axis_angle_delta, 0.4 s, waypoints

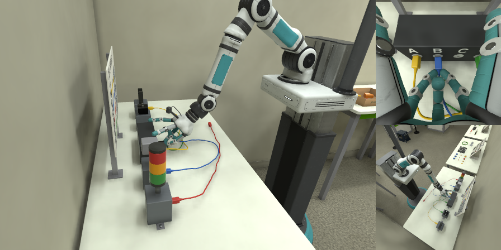R 694 75 52, 70 0 -71, -58 -59 -57, 89, tips 0 -125 122, 111 -36 130, 6 10 148, 12 -17 93, -9 0 147. Base. Camera 838 958 597, -23 -86 -46, -97 24 5

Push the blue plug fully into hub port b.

position: 1.0 0.0 0.2; rotation: -0.12 -0.97 -0.19 0.5; gripper: 8.4; index: 0.0 0.0 0.0; middle: -0.4 -1.4 -0.8; ring: 0.0 0.0 0.0; little: 1.4 -0.7 -0.7
base: 0.0 0.0 0.0
